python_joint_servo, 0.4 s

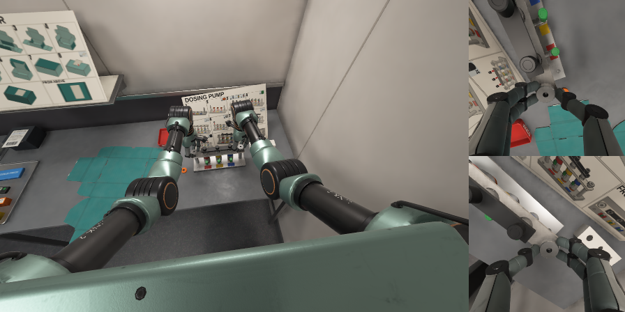R joints 42 -14 45 -11 -88 55, 611 -100 118, 0 0 -100, 70 -71 0, 24, tips 0 -19 146, 12 23 147, -12 21 147. L joints 40 -12 49 -9 -89 -15, 611 123 119, 0 0 -100, -92 40 0, 23, tips 0 20 146, 12 -19 147, -12 -20 147. Torso joints 908. Base. Head -7 57. Camera 125 -9 806, 54 -7 -84, -13 -99 0
right.servo_j([0.728, -0.248, 0.789, -0.187, -1.530, 0.964])
right.gripper.move(0.024)
right.move_thumb(0.000, -0.019, 0.146)
right.move_index(0.012, 0.023, 0.147)
right.move_middle(-0.012, 0.021, 0.147)
left.servo_j([0.702, -0.210, 0.849, -0.161, -1.559, -0.269])
left.gripper.move(0.023)
left.move_thumb(0.000, 0.020, 0.146)
left.move_index(0.012, -0.019, 0.147)
left.move_middle(-0.012, -0.020, 0.147)
torso.move(0.908)
base.move(0.000, 0.000, 0.000)
head.move(-0.126, 0.996)

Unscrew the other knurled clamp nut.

right.servo_j([0.730, -0.247, 0.786, -0.187, -1.530, 0.189])
right.gripper.move(0.007)
right.move_thumb(0.000, -0.011, 0.141)
right.move_index(0.012, 0.013, 0.144)
right.move_middle(-0.012, 0.012, 0.145)
left.servo_j([0.705, -0.209, 0.844, -0.160, -1.557, 0.508])
left.gripper.move(0.006)
left.move_thumb(0.000, 0.009, 0.142)
left.move_index(0.012, -0.013, 0.144)
left.move_middle(-0.012, -0.012, 0.144)
